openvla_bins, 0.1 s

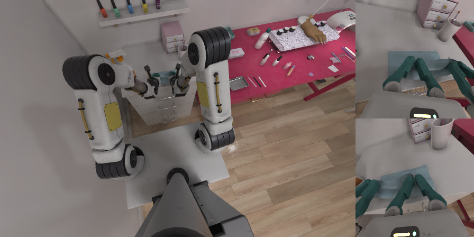R -31 -279 747, -21 -69 69, 97 -21 8, 2. L -133 -271 742, 6 -71 70, 100 6 -2, 2. Camera 675, 0 -36 -93

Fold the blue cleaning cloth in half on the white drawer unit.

128 128 128 128 128 128 0 128 128 128 128 128 128 0
